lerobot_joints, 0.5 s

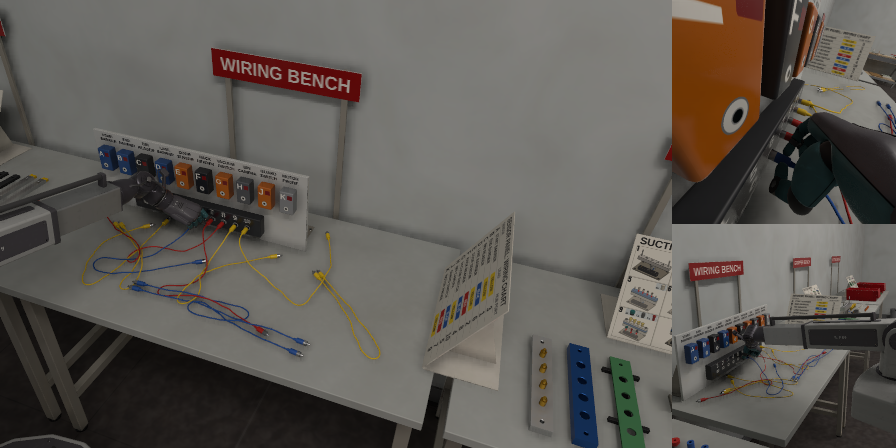R joints -6 81 180 -39 -54 103, 831 -3 57, 43 14 -89, 31 -95 0, 0, tips 18 34 105, 19 60 104, 7 32 70, -8 29 65, -17 31 57. Torso joints 680. Base. Camera -51 -1108 1047, 68 44 -58, 58 -82 6
{"j1.pos": -6.1, "j2.pos": 81.2, "j3.pos": 179.6, "j4.pos": -39.2, "j5.pos": -54.2, "j6.pos": 102.7, "grip.pos": 0, "thumb_x.pos": 17.7, "thumb_y.pos": 34.1, "thumb_z.pos": 105.0, "index_x.pos": 18.8, "index_y.pos": 60.1, "index_z.pos": 104.5, "middle_x.pos": 6.9, "middle_y.pos": 32.2, "middle_z.pos": 70.0, "ring_x.pos": -7.7, "ring_y.pos": 28.6, "ring_z.pos": 65.2, "little_x.pos": -16.9, "little_y.pos": 31.1, "little_z.pos": 56.9, "t1.pos": 680.0, "forward.pos": 0.0, "left.pos": 0.0, "turn_left.pos": 0.0}

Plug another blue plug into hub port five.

{"j1.pos": -4.4, "j2.pos": 83.3, "j3.pos": 130.0, "j4.pos": -35.8, "j5.pos": -54.6, "j6.pos": 97.3, "grip.pos": 11, "thumb_x.pos": 17.7, "thumb_y.pos": 27.1, "thumb_z.pos": 104.0, "index_x.pos": 17.1, "index_y.pos": 68.4, "index_z.pos": 105.6, "middle_x.pos": 5.9, "middle_y.pos": 36.4, "middle_z.pos": 85.4, "ring_x.pos": -8.3, "ring_y.pos": 30.3, "ring_z.pos": 73.1, "little_x.pos": -17.1, "little_y.pos": 31.0, "little_z.pos": 65.2, "t1.pos": 680.0, "forward.pos": -0.1, "left.pos": 0.1, "turn_left.pos": 0.0}
